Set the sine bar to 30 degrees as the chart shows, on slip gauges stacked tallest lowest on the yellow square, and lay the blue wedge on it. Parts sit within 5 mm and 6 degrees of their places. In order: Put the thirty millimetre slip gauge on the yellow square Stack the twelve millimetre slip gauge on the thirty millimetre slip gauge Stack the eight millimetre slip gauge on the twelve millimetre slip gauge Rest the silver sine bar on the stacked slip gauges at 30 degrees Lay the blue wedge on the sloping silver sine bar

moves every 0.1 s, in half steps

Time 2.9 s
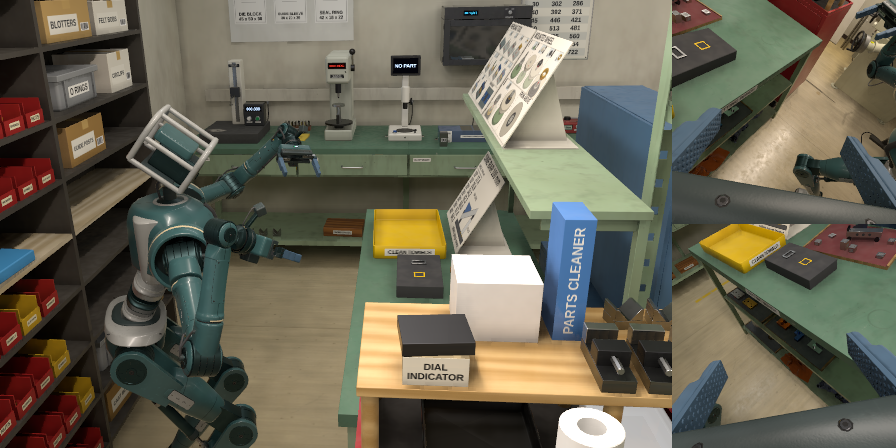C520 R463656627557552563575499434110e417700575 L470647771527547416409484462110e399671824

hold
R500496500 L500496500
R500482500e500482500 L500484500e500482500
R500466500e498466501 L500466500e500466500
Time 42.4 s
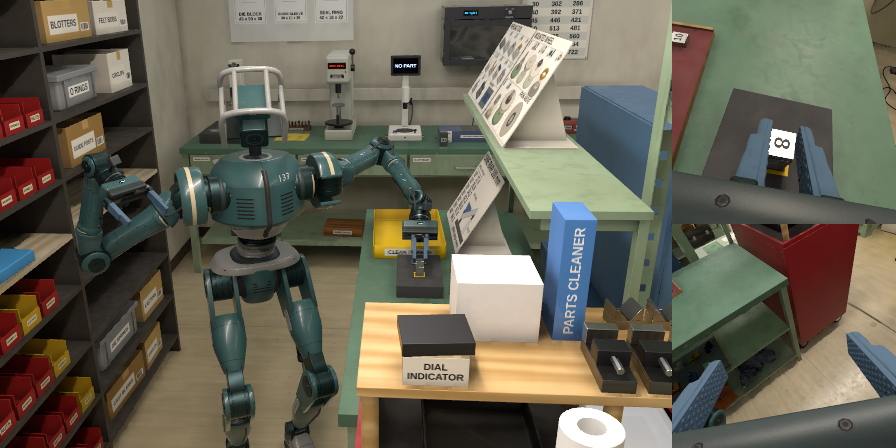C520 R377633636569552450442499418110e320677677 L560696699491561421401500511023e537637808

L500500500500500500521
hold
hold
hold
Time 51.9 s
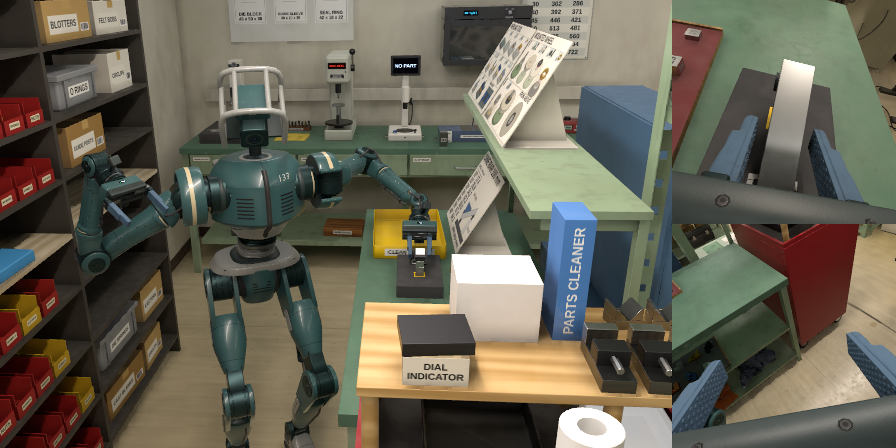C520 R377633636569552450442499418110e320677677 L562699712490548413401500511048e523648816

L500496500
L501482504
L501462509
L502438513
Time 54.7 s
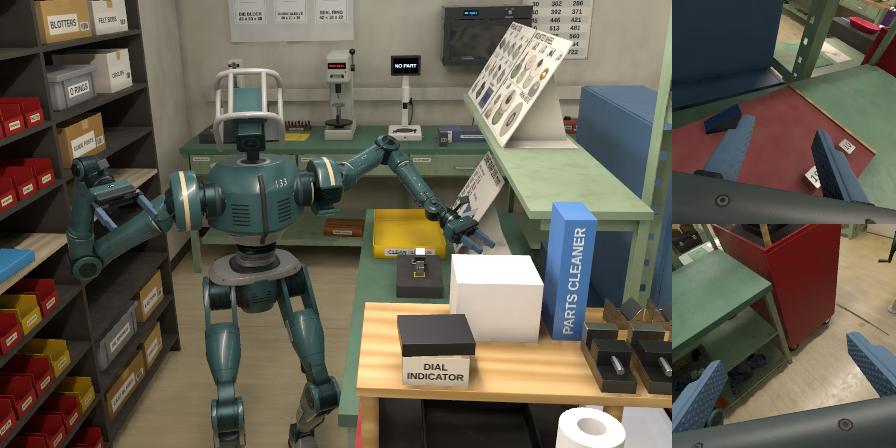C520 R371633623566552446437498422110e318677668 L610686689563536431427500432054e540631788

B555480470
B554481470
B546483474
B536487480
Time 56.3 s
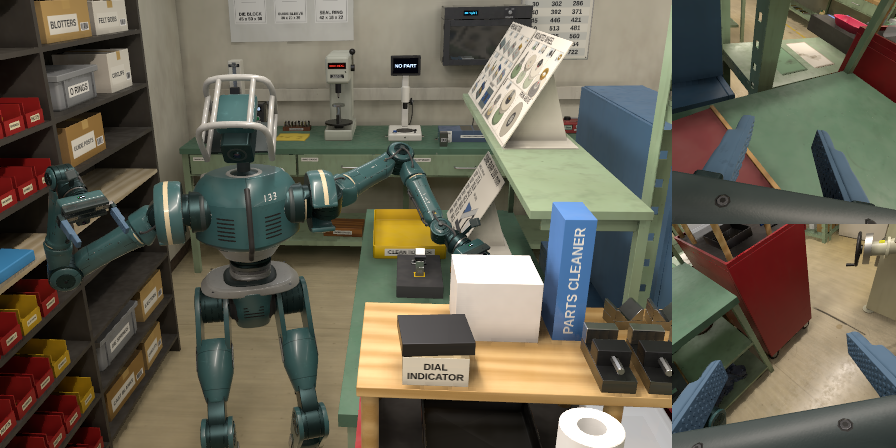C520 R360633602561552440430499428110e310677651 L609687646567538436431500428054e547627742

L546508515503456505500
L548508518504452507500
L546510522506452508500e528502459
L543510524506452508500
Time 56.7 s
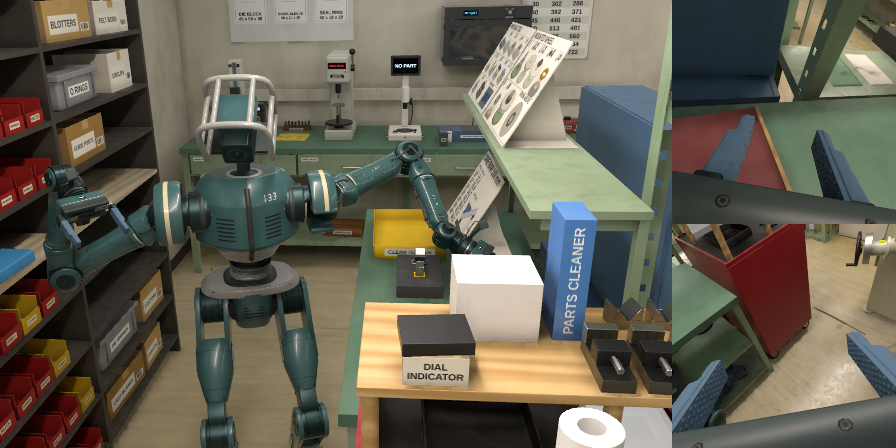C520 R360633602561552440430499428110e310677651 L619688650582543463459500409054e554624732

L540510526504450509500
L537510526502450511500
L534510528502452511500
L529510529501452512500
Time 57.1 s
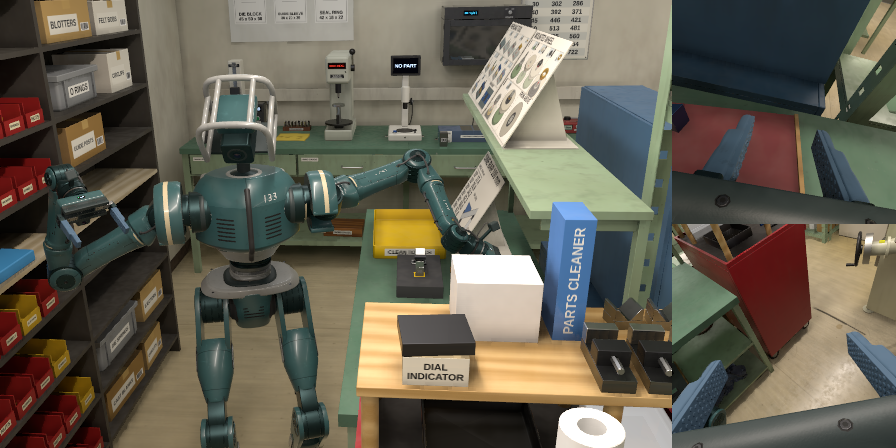C520 R360633602561552440430499428110e310677651 L627691656586550495494500400054e559628724

L527510530499452513500
L525508529499452513500
L523508530499454513500
L521510531497454514500
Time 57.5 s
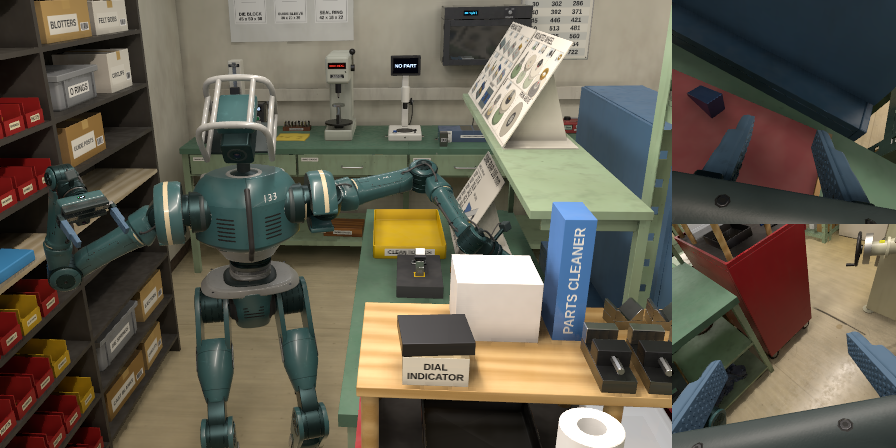C520 R360633602561552440430499428110e310677651 L632693662578558523529500404054e563634717

L519510531495454513500
L516508530493452514500
L514508532492452513500
L514508532492454513500
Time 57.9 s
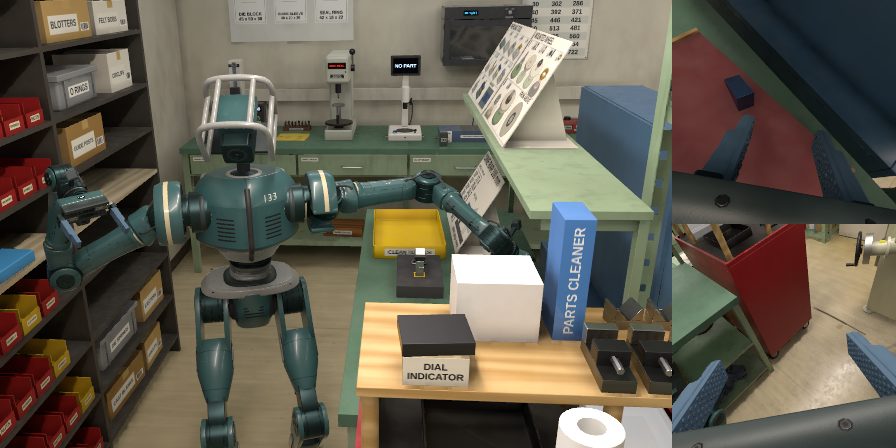C520 R360633602561552440430499428110e310677651 L636695669559567544560500420054e566640709

L513508530491454511500
L512508528488454511500
L510508529488454511500
L509508530487456509500
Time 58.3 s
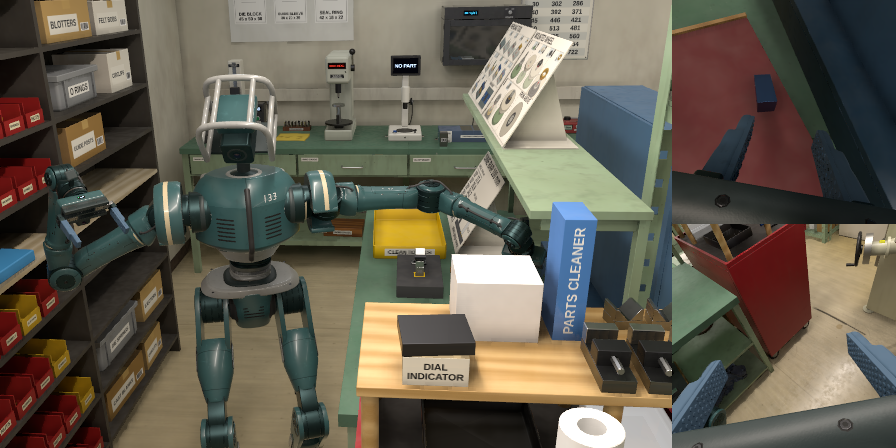C520 R360633602561552440430499428110e310677651 L638696676535576555584500446054e567645701

L508508526487460506500
L507506522489464505500
L506504515491472504500
L503504512492482503500
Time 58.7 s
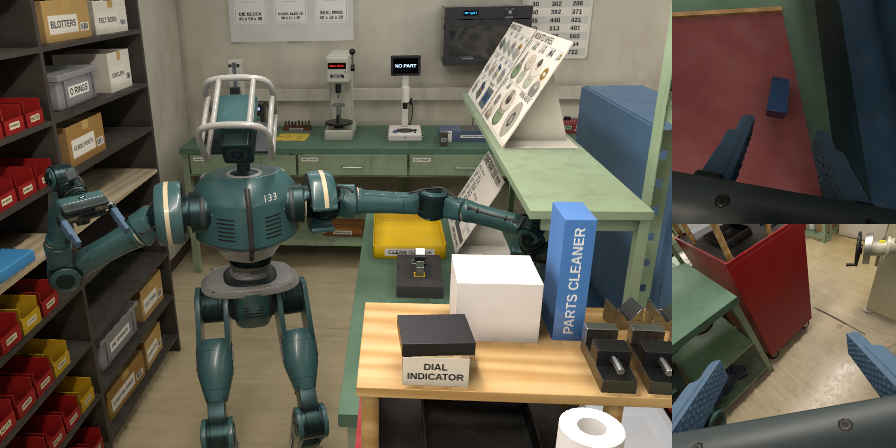C520 R360633602561552440430499428110e310677651 L639698680519582555594500467054e567649694

L502502506496492501500
L501500502500498500500
L500500500
hold
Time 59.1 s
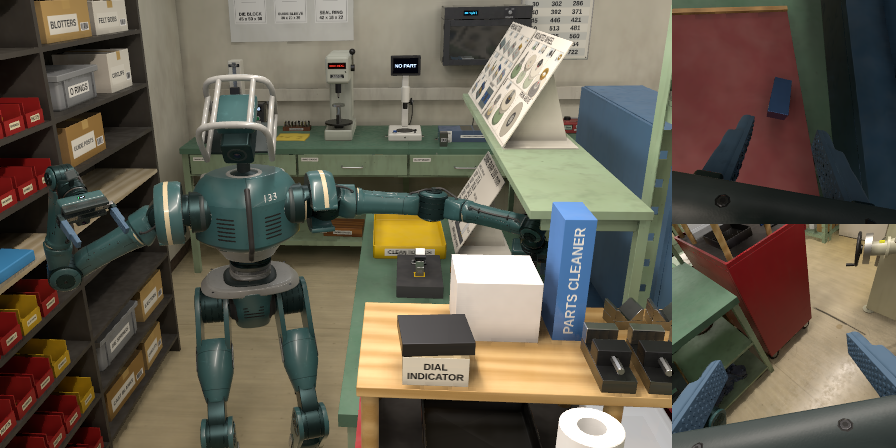C520 R360633602561552440430499428110e310677651 L639698680517582554595500469054e567649693

L499500503
L500504517
L500514532500500500484
L505530540
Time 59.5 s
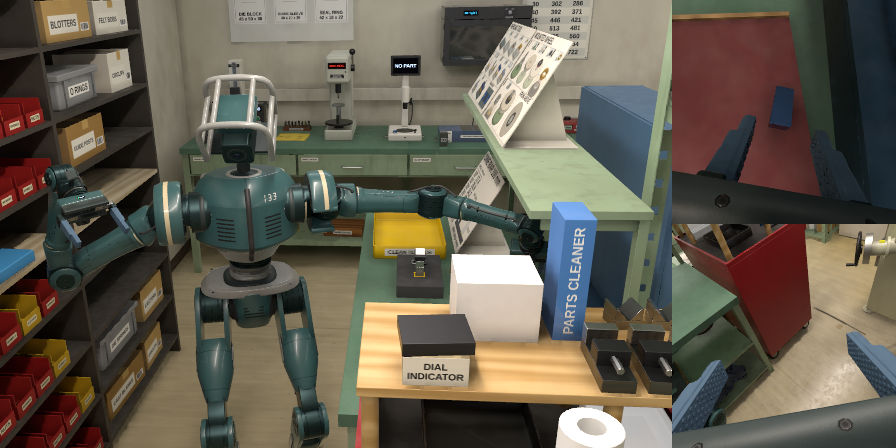C520 R360633602561552440430499428110e310677651 L639699684518582555595500469051e567648696

L510544539
L510548537
L509542530
L506532523
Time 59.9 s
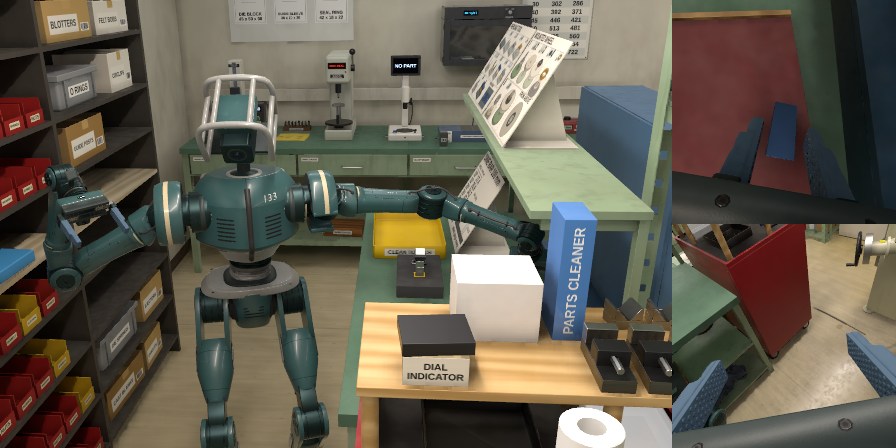C520 R360633602561552440430499428110e310677651 L641710692517582555595500469038e567649698

L505524514
L504516509
L502510506
L501504504
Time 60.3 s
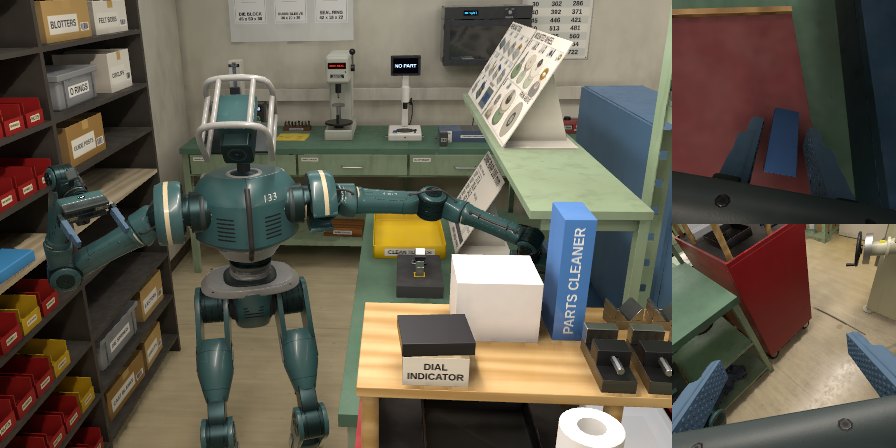C520 R360633602561552440430499428110e310677651 L642713694518582555595500469038e567650698

L501502502
hold
hold
L500500500500500500462
hold
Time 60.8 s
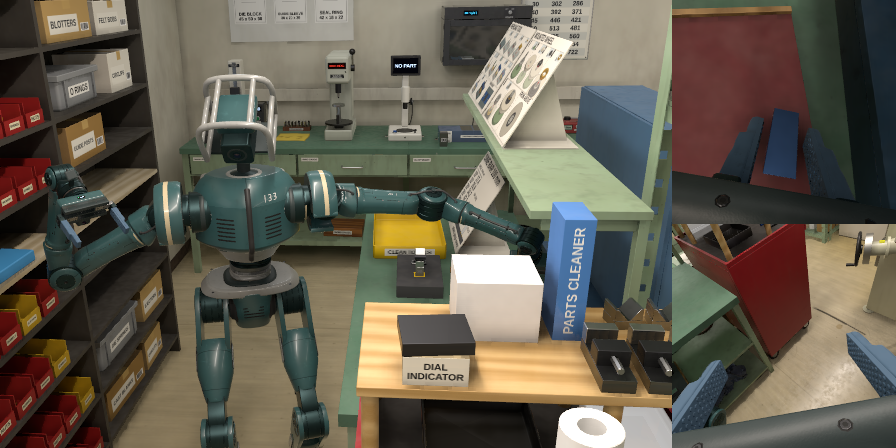C520 R360633602561552440430499428110e310677651 L642713694518582555595500469036e567650698

hold
hold
hold
hold
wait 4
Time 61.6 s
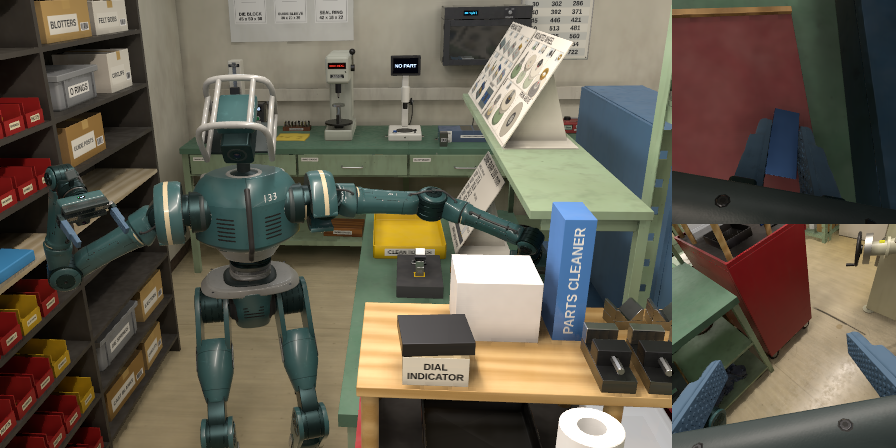C520 R360633602561552440430499428110e310677651 L642713694518582555595500469024e567650698

L500482500
L500464500
L500440500502506499500
L498428494502516499500
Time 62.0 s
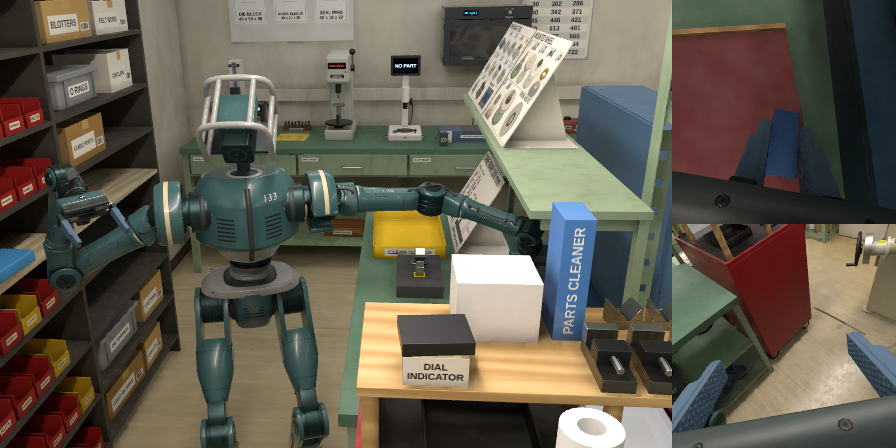C520 R360633602561552440430499428110e310677651 L642704694520582554594500466024e567647700

L493440478503530498500
L485460464507544496500
L482478459508552494500e489466551
L483484461507552496500e487472545
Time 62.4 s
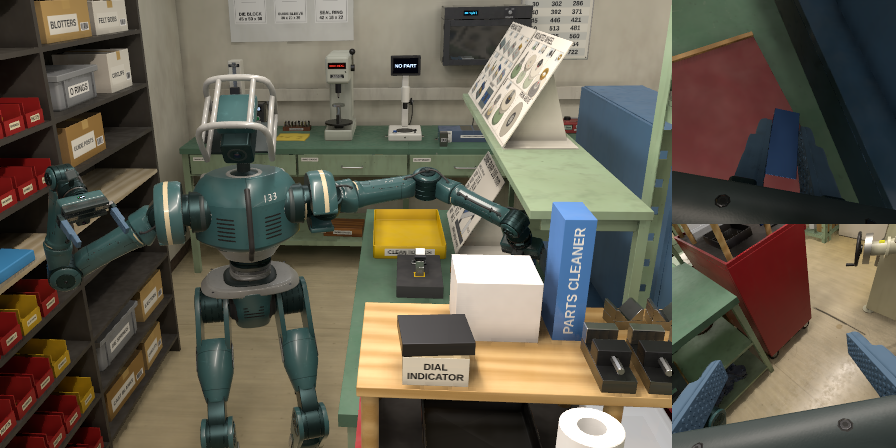C520 R360633602561552440430499428110e310677651 L639696687539578548578499437024e565638711

L483488461505552497500
L480488460507552496500
L477488460505552494500
L477488460503552493500
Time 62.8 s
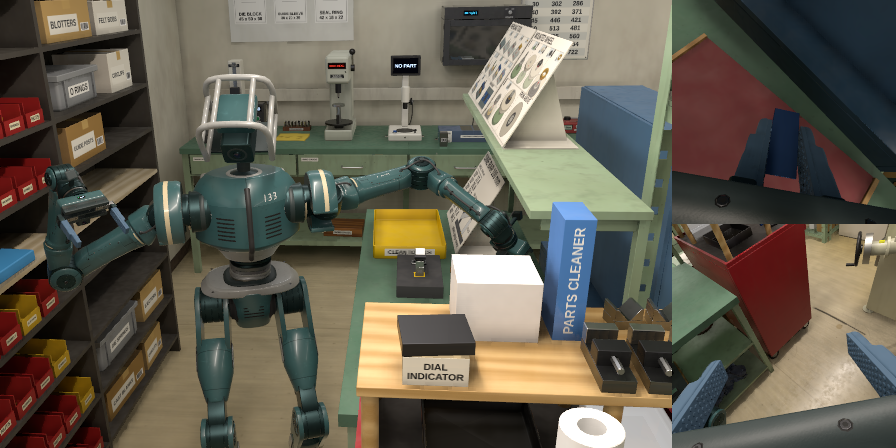C520 R360633602561552440430499428110e310677651 L635694678558575532548500412024e562632719

L475488459503552493500
L471488461503552493500
L470488460502552492500
L469486461500552490500
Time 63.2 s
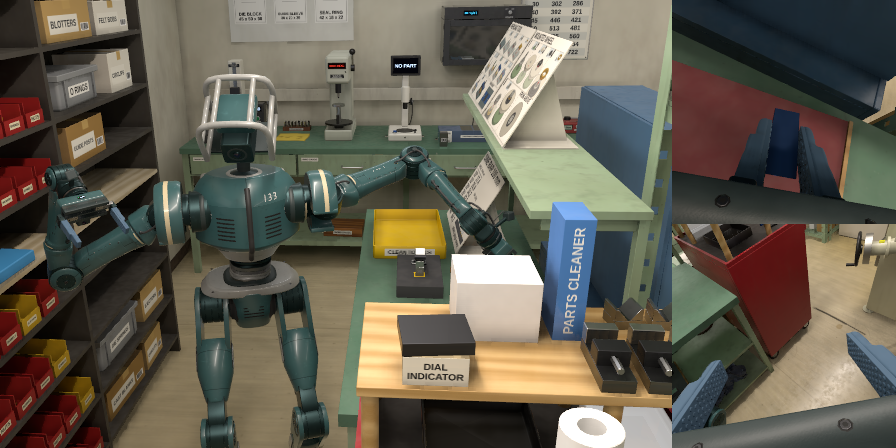C520 R360633602561552440430499428110e310677651 L629691669571570508511500401024e557626726

L466488460500552493500
L464488461500552493500
L461488464499552491500e472482534
L458486463497552492500e472488534
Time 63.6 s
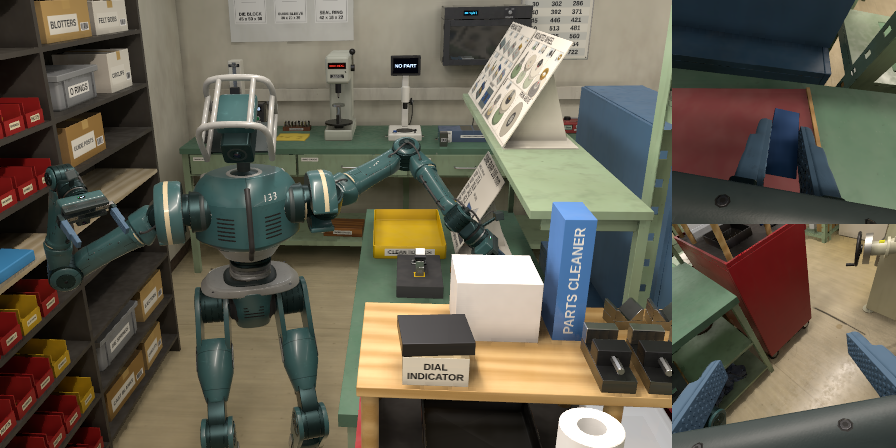C520 R360633602561552440430499428110e310677651 L621689661572566479472500404024e552621733

L454486464497552492500
L452486465496552493500
L449486467496552493500
L446486467494552492500
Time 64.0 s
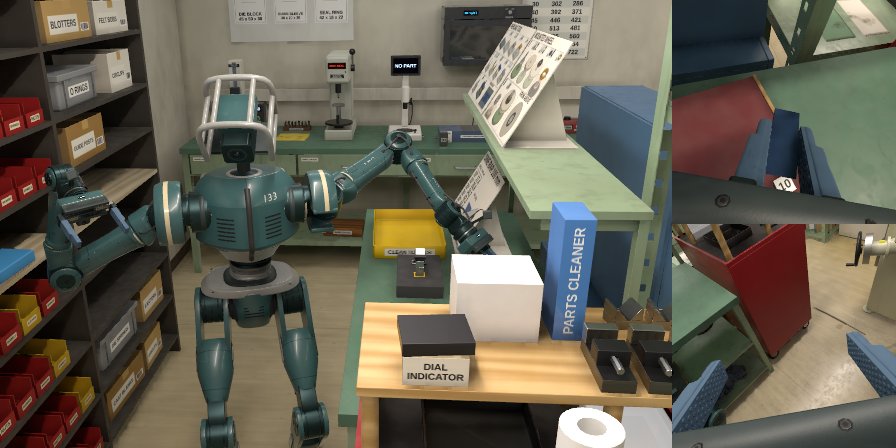C520 R360633602561552440430499428110e310677651 L611686654562561451438500422024e546617739

L443486469493552493500
L439486471494552495500
L436486473494554495500
L432488474492552496500
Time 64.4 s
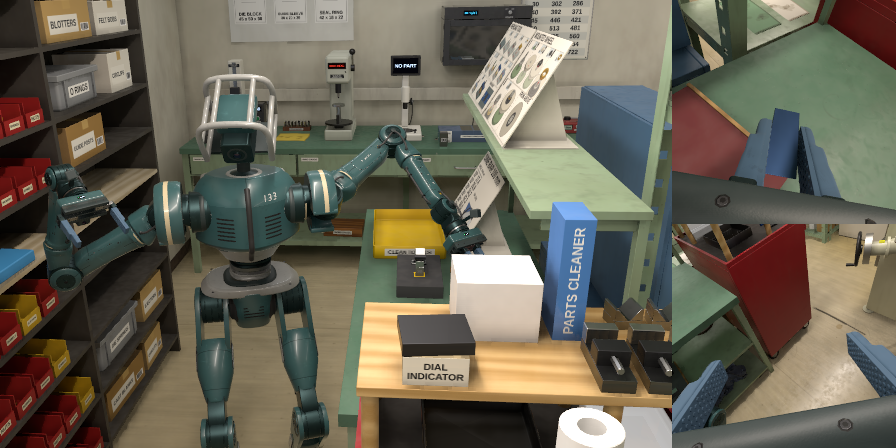C520 R360633602561552440430499428110e310677651 L597684648540556428412500452024e541612741

L428488476491552497500
L425486478492552498500e494480492
L431486484493548497500e497478488
L438488487494540499500
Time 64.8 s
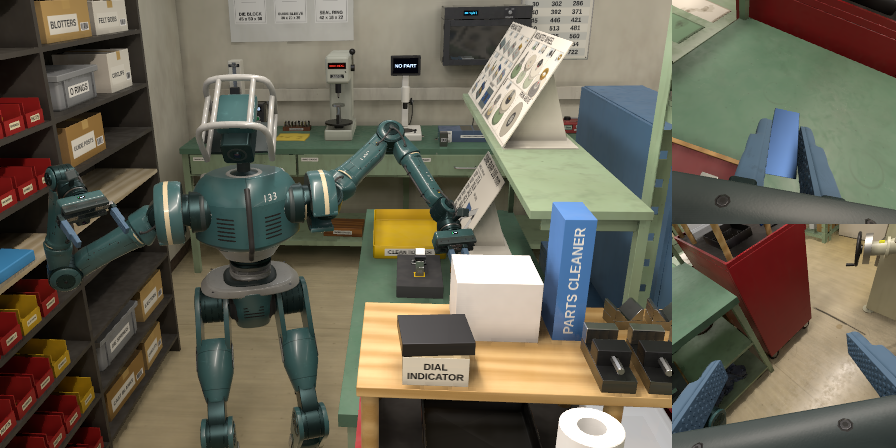C520 R360633602561552440430499428110e310677651 L582681644513551415401500486024e540609740

L450490490494530499500
L465494495496522501500
L482496498
L494498499498504501500
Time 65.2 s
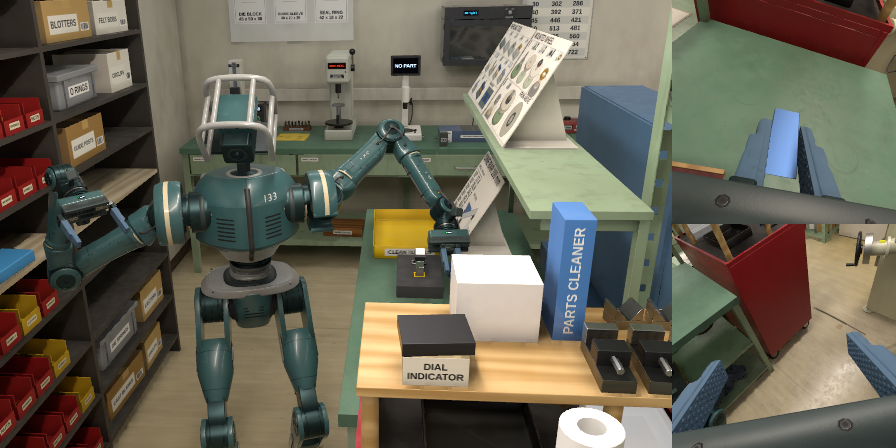C520 R360633602561552440430499428110e310677651 L576680643501549413400500499024e540608740

hold
hold
hold
B499500501
B498501502
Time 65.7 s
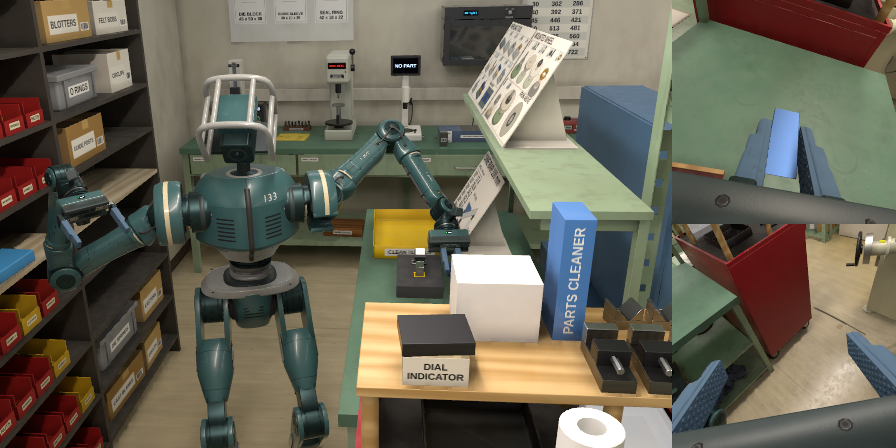C520 R360633602561552440430499428110e310677651 L576680643501549413400500499024e540608740

B497501504
B496502505
B495502507
B494503508
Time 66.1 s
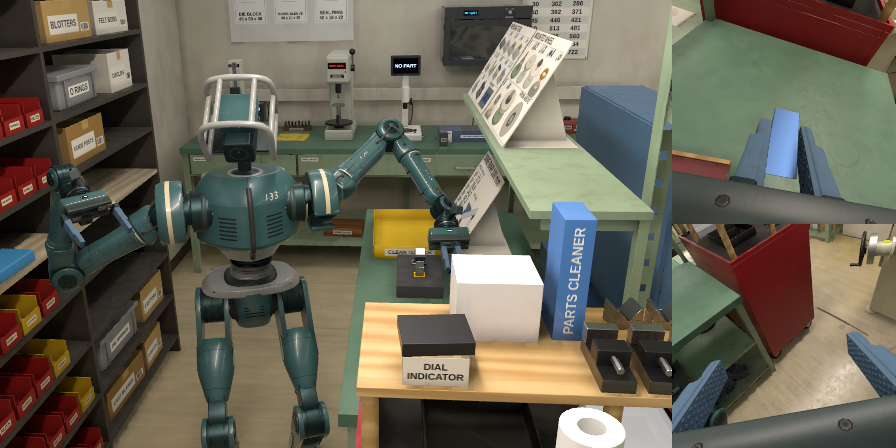C520 R362633603562552441432499427110e311677651 L577680648502549413400500497024e540608743

B493503509
B493503510
B492503511
B491503512
